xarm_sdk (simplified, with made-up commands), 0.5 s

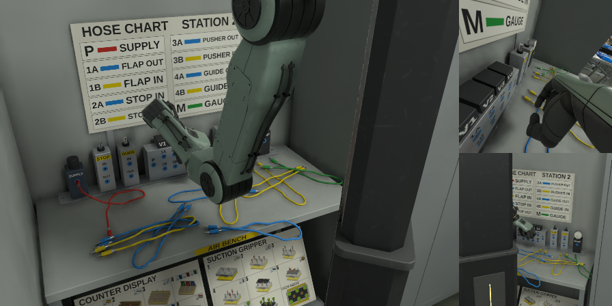R 427 -421 97, 19 -19 -96, -77 -64 -3, 6, tips 22 39 129, 24 74 131, 8 52 90, -13 49 79. Base. Camera -57 642 733, 28 -84 -46, -95 -32 0
arm.set_servo_cartesian([426.6, -421.5, 97.3, -178.3, -15.6, -50.9])
arm.set_gripper_position(42)
arm.move_thumb(22.2, 38.6, 128.6)
arm.move_index(24.0, 74.4, 130.6)
arm.move_middle(8.1, 52.3, 89.7)
arm.move_ring(-13.3, 48.5, 79.4)
base.move(0.0, 0.0, 0.0)

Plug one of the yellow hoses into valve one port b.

arm.set_servo_cartesian([362.0, -472.3, 57.1, -183.9, -16.0, -50.4])
arm.set_gripper_position(41)
arm.move_thumb(21.6, 38.4, 128.9)
arm.move_index(24.0, 74.3, 130.6)
arm.move_middle(7.4, 52.9, 89.2)
arm.move_ring(-13.8, 48.3, 78.9)
